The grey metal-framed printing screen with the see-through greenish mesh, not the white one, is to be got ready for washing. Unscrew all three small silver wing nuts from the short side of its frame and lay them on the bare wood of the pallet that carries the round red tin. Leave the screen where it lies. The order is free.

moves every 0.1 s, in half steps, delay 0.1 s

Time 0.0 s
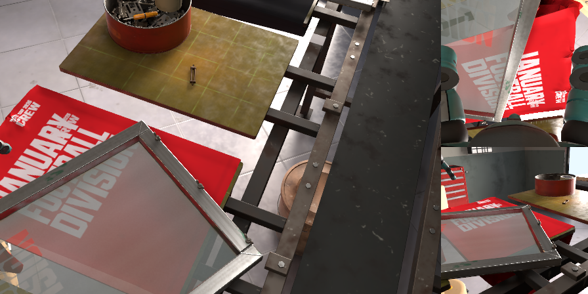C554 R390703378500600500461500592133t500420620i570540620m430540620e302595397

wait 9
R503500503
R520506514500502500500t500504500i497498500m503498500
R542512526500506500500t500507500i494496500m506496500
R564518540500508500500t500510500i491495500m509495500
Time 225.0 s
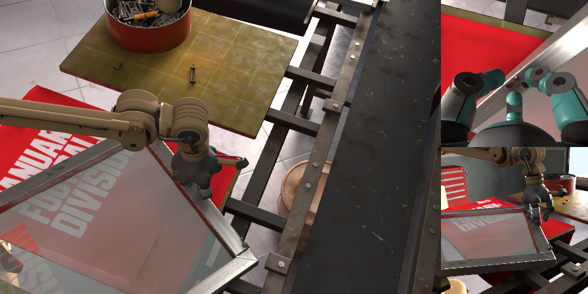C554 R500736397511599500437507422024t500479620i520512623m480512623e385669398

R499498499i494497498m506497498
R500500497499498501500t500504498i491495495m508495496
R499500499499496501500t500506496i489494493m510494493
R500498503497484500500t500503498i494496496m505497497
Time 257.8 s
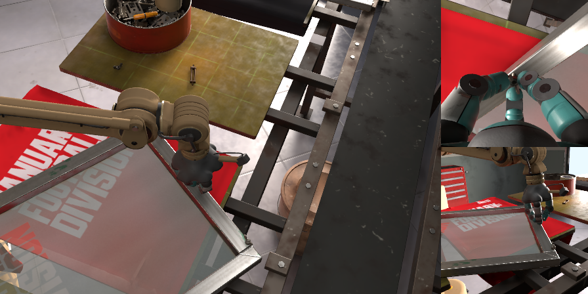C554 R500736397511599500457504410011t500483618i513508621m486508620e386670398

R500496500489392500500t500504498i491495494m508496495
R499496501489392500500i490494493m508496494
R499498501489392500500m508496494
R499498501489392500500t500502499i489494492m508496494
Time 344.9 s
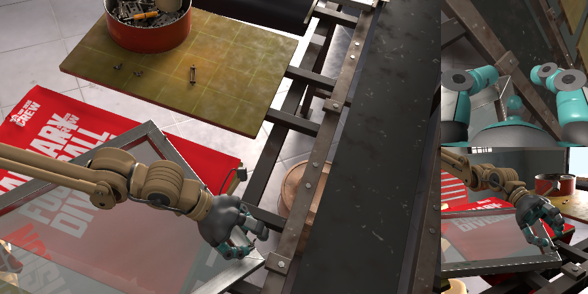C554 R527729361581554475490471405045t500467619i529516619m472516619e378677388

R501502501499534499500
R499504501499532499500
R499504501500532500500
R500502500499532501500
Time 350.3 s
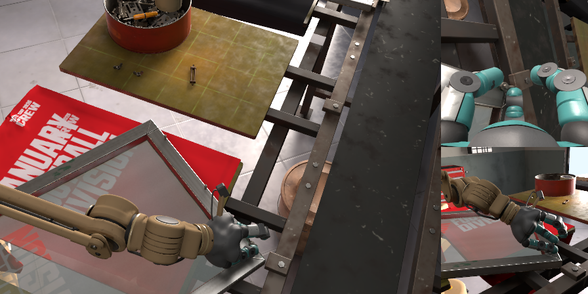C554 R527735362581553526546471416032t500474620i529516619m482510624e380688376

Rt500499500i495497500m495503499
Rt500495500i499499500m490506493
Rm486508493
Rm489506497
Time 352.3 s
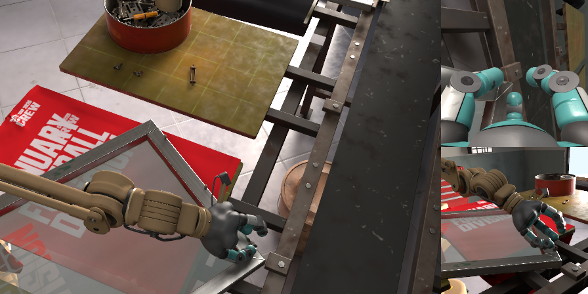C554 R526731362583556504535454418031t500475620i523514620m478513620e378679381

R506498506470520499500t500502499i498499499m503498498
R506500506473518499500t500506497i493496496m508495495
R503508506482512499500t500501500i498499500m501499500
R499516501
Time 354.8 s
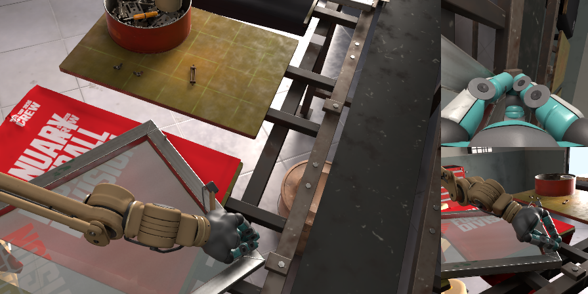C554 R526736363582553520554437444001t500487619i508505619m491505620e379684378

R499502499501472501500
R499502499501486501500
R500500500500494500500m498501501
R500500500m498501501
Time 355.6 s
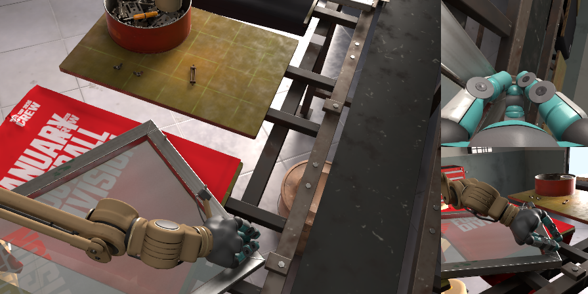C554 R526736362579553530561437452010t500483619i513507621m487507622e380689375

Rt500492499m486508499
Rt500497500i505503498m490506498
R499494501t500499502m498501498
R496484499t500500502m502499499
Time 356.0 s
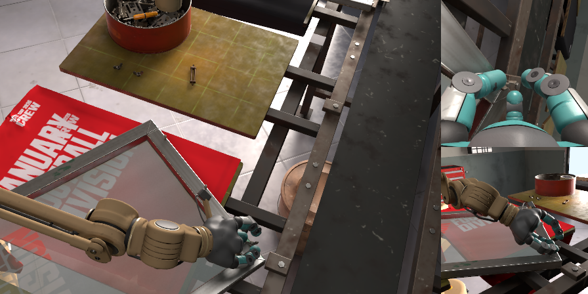C554 R526735362579554531561437452026t500477619i518511620m478513621e380689375

R494476497m504498499
R494476497t500502500
R496484499
R497492500t500501500
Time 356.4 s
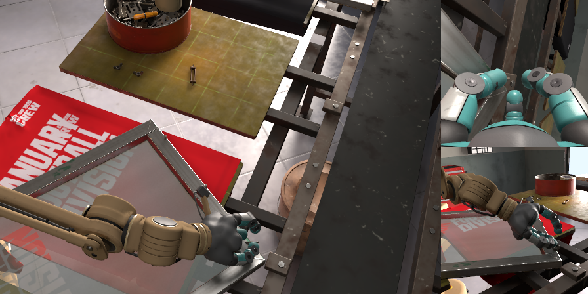C554 R525731362579553530561437452023t500478620i519511619m481511620e379686375

hold
hold
R509502503503516500500t500501500
R516504504506530500500i499500500m501499499
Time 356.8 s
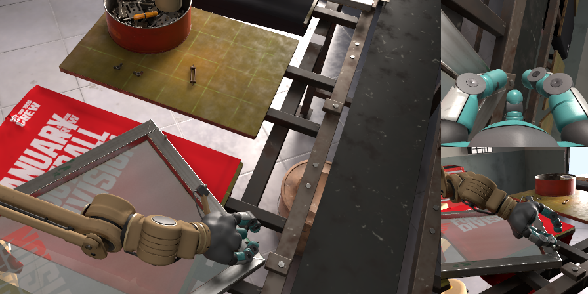C554 R525731362579553530561437451022t500478620i519511619m481511620e379685375

R513502507507536501500t500504498i496498498m504497497
R504500504507538501500t500501500i500500501m501499501
R499498501507540501500t500501500i499500500m501500500
R497498503507538501500t500503499i496498498m504498498
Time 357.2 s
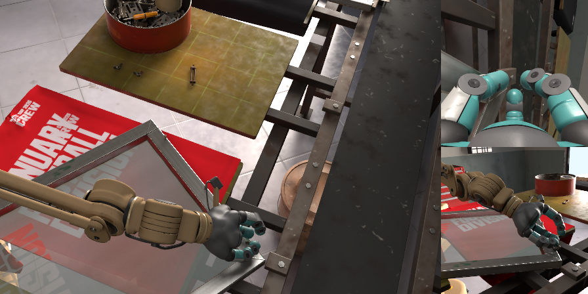C554 R527732363584553508543441432019t500481619i518510619m483510619e378680381

R500498503507538501500t500499500i499499502m500500502
R501500501507538498500m500500502
R501500501507538498500t500498501
R499498501507538498500
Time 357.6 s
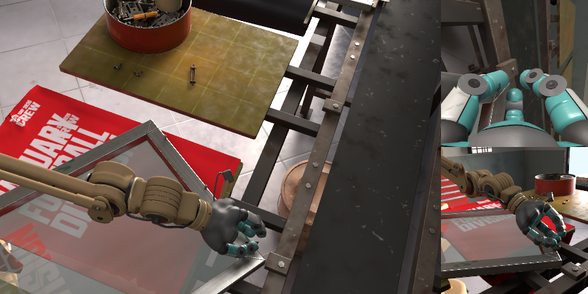C554 R527732363584553488523446419018t500480619i517510621m483510621e378678385

R499498501507540498500
R499500501507540498500
R501500501506538497500
R501500501506538497500
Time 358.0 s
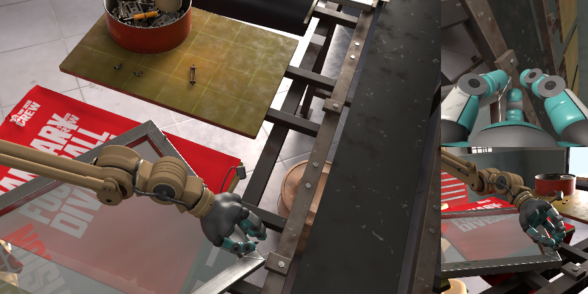C554 R527732363580553471502449414018t500480620i517510621m483510621e379679389

R500498503506538497500
R500498500506540497500
R500500500506540497500
R500502500504536496500
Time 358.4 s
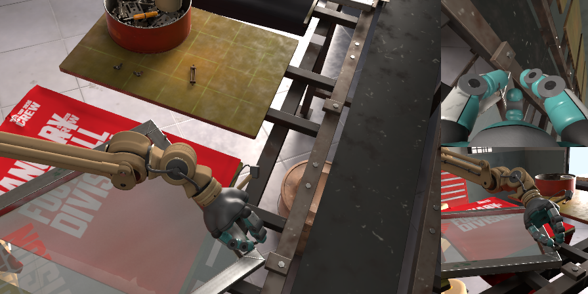C554 R528732363569554451475454415018t500480620i517510621m483510621e383688394

R499508501501522496500
R499518501500510497500
R497524500
R499522499
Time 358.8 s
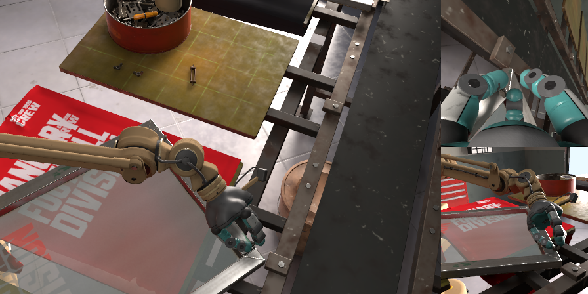C554 R527735363564553444465456418018t500480620i517510621m483510621e384693396

R499512499
R499504499
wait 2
Rt500506500i507504501m507496498
Rt500511498
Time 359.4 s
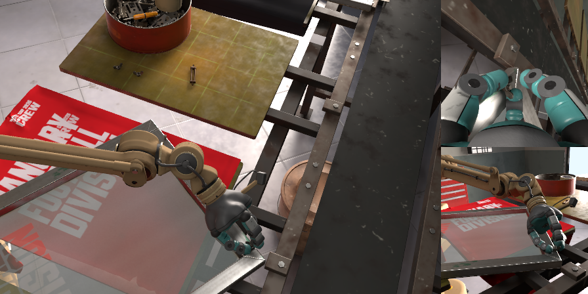C554 R527737363564553444465455418018t500480620i517510621m484510621e385694396

Rt500511498i507504501
Rt500512496i507504500m507496497
Rt500512494i504503499m507496497
R500500497t500511492i502501499m507496497
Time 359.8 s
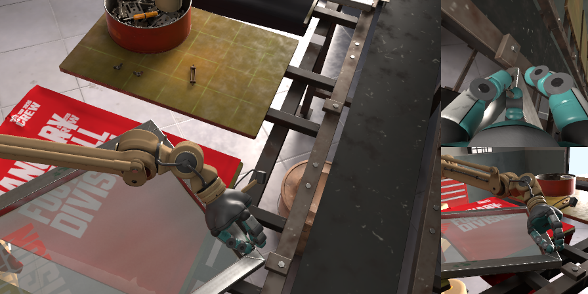C554 R527737363564553444465456418019t500485622i524514622m485509622e384694396

Rt500500498i500500498
Rt500490502
Rt500489502m508495496
hold
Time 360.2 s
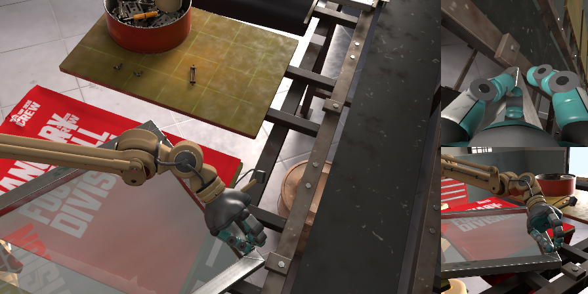C554 R527737363564553444465456418018t500487619i524514620m485508623e384694396

Rt500503499
R503500500t500509498
R504500501500496500500t500513496
R504502501500484500500t500514494
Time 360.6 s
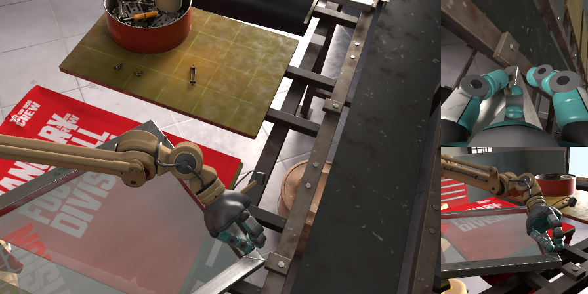C554 R527737363564553444465455418019t500482621i524514620m488507621e384693396

R504502499500468500500t500515492
R503504497500460500500t500513492
R503504497501460501500
R504504496501460501500t500489502
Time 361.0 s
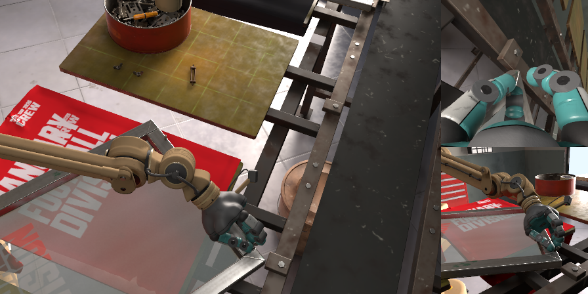C554 R527737363573553457481455413014t500490618i524514620m487508622e382685393

R506506497501458499500
R504506499501458499500t500489501
R503504500501460501500t500487502
R503502500501460501500t500492502
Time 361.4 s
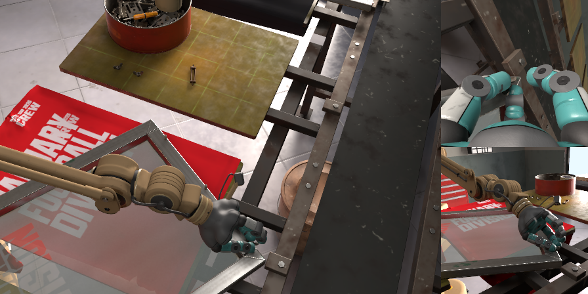C554 R527737362583553483510455411018t500480619i524514620m490506620e379680386

R503502500501458499500t500499503m503498498
R501502499501458499500t500508501m504498497
R501502499500458500500m505497497
R503502500500458500500t500505499m505497496
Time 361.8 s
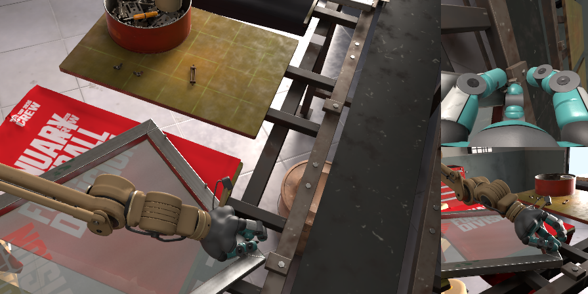C554 R527737362584553507535456417017t500480622i524514620m492504619e379683380

R503502500500458500500m505497496
R503502500500458500500
R500500500500460500500m505498497
R497500500500474500500t500503499m502500499
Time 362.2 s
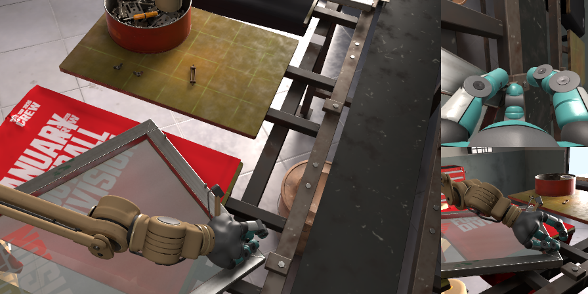C554 R528737362579553531557456431016t500480622i524514620m494503617e382696374

Rm501501500
Rm499502501
R499502499500498500500t500502499m498502501
Rm497503502
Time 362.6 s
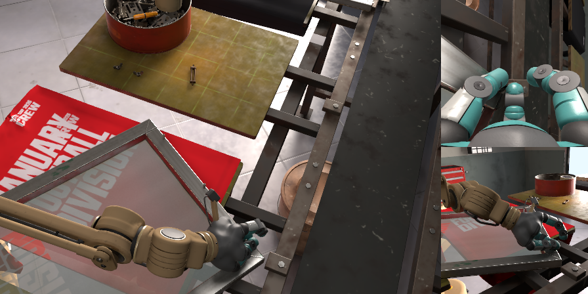C554 R528737362576553537562455436015t500480623i524514620m496503617e382699373

Rt500502499m497504503
Rm495505504
Rm494506504
Rm495506504
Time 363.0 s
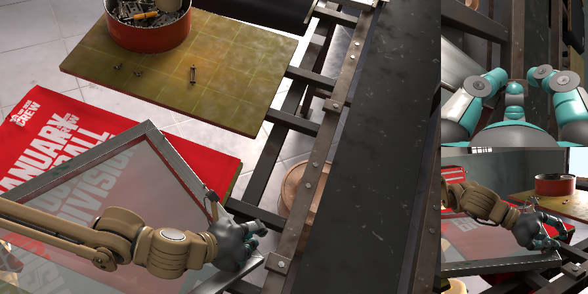C554 R528737362577552537562455436016t500478623i524514620m495503617e382700373

hold
hold
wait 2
Rt500502499m497502502
Rt500501500m501499499
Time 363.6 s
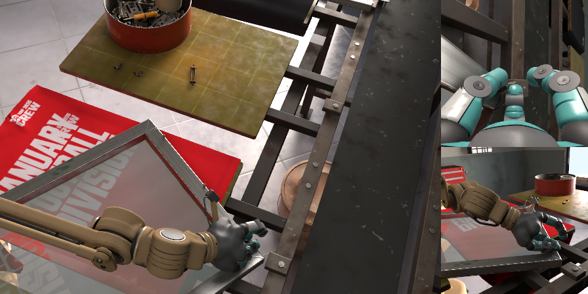C554 R527737362576553538562455436018t500479623i524514620m491505619e382700373

Rt500499500m503499498
Rt500498500i501500500m502499499
Rt500498500i501501500
Rt500497500i502501500m501500500
Rt500495500i503502500m499500500
Rt500493500i503502500m498501501
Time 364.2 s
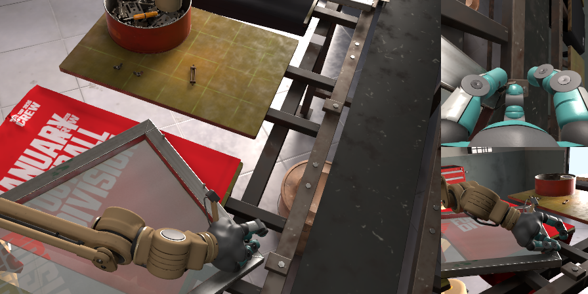C554 R528737362576553538562456436020t500478622i526515619m492505619e382700373

Rt500493501i502501500
Rt500493501m497502502
Rt500493502i499499500m496502502
Rt500493502i498499500
Rt500492503i497498500
R499500501m499501501
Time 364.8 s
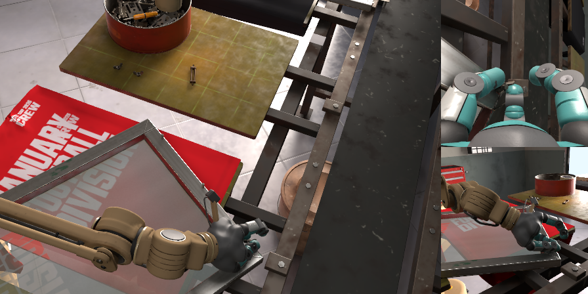C554 R528737362576553538562456436023t500476621i527515620m491505619e382700373

R497498500t500491503i497498500
R496498499503502503500t500491503i497498500
R491500497509506505500t500492503i497498500
R489500495510508507500i497498500
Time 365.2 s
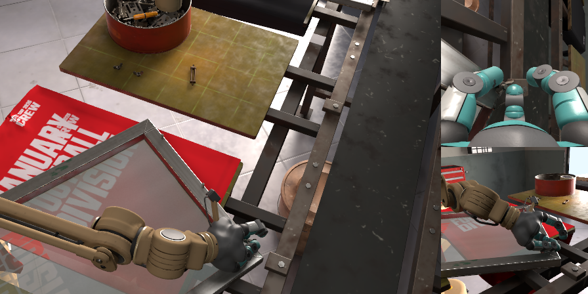C554 R527736362576553538562459433023t500472622i523513620m490506620e382698373

R487500493510510507500i497498500
R487500493511510505500t500496502i497498500
R489500495511508505500i497498500
R493502496507506504500t500499501
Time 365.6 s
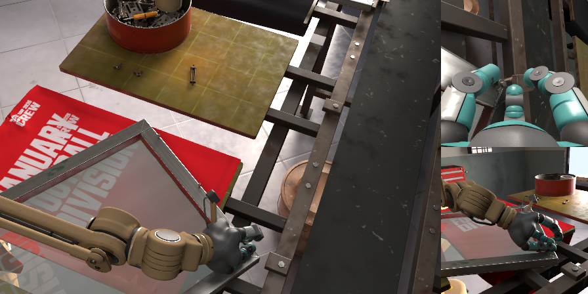C554 R525736361577553537558467426023t500469624i520512620m490506620e380693373

R496504499
R497506500t500501500
R499506499t500501500
R499506499t500501499
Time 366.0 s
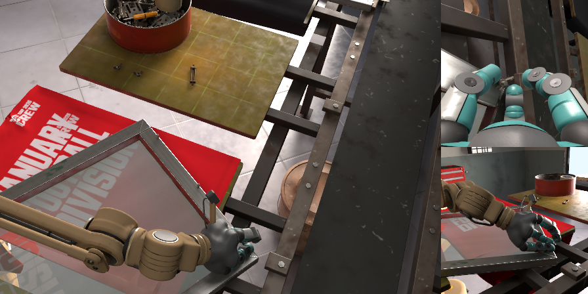C554 R524737361577553536557469424021t500471624i519511620m490506620e380692373

R500506497
Rt500500499
hold
Rt500501500
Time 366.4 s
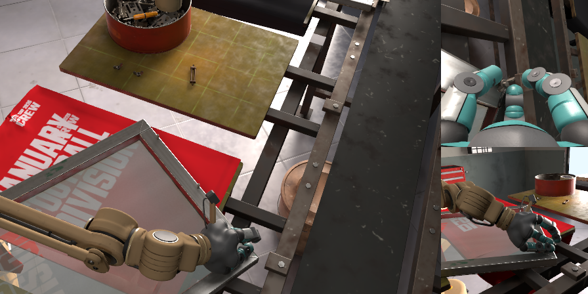C554 R524737361577553536557469424020t500472623i519511620m490506620e380692373

R499502499t500501500
R499498499
R497494500
R499492501t500501499
R499492504
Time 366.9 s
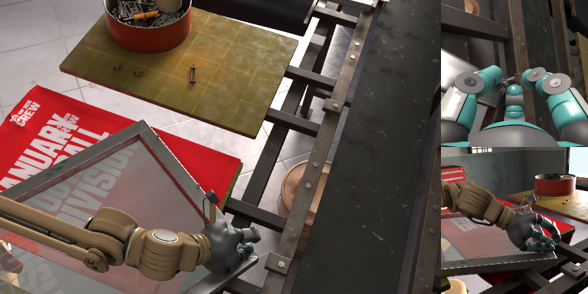C554 R524737361577553536557469424020t500473623i519511620m490506620e380691373

Rt500502499m497502502
R499498501t500504498m494503502
Rt500504498m490506501
hold
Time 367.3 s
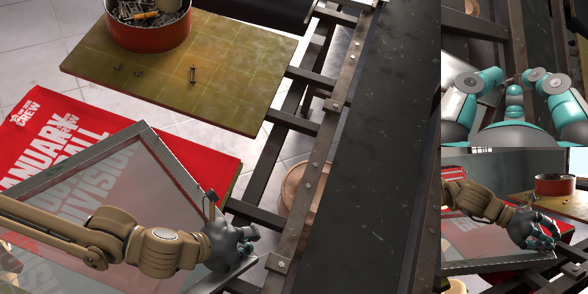C554 R524736361577553536557468425019t500475621i519511620m488507621e380690373

Rt500502499
Rt500500499i502501500m493504501
Ri505503500m498501500
hold
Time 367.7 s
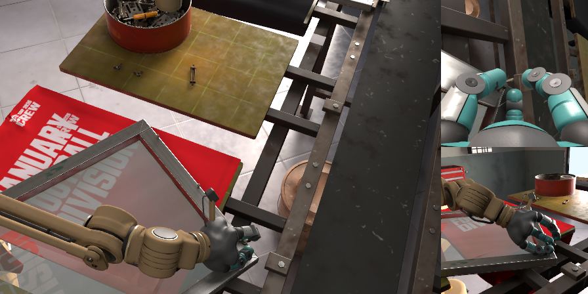C554 R524736361577553536558468425024t500478620i519511620m481511621e380690373

hold
hold
hold
hold
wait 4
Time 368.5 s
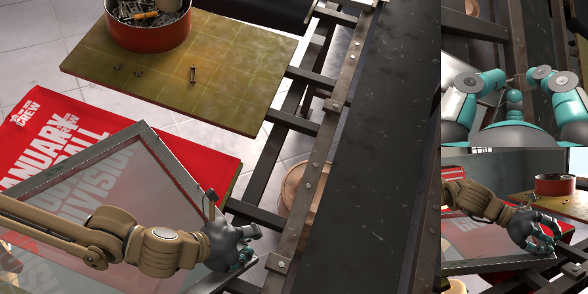C554 R524736361577553536558468425027t500477619i524514620m481511621e380690373

hold
R499498499
hold
R499498499
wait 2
R493500499
R487500499
R483498500
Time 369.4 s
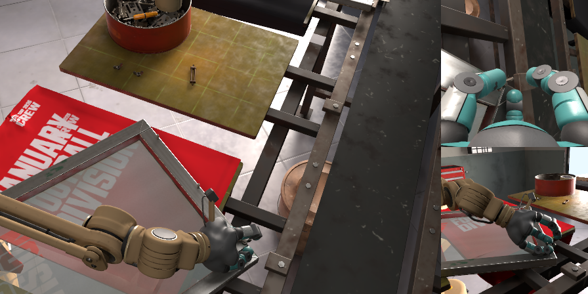C554 R523736361577553536557468425027t500477619i524514620m481511621e379688373

R484500499
R490502499
R497504500
R500504500
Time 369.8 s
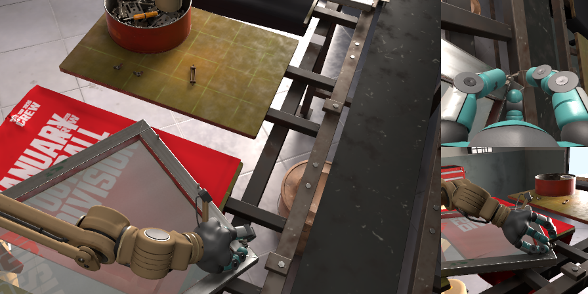C554 R521736361577553536557468425027t500477619i524514620m481511621e378685373

R500504500
Rm499501499
Rm497501499
Rm496502500
Rm494504502
